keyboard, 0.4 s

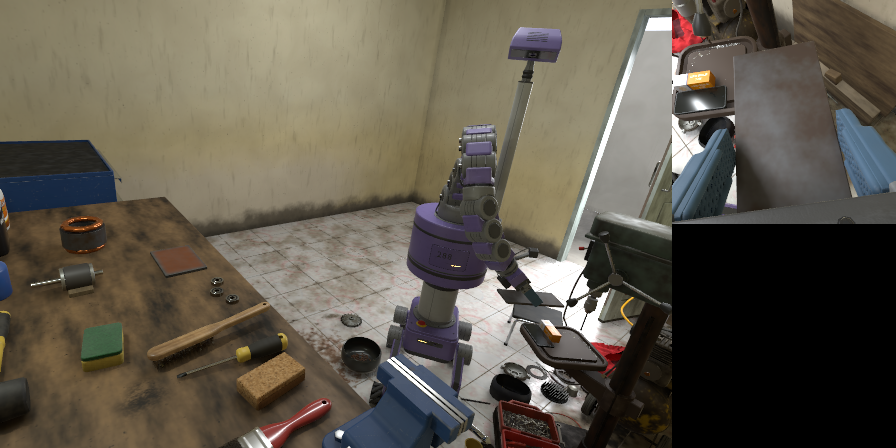R 676 599 1074, 74 67 2, 2 0 -100, 78. Base. Camera 932, 3 36 93, 100 -9 0

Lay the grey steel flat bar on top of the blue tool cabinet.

> a64 r67 s4 e6 x10
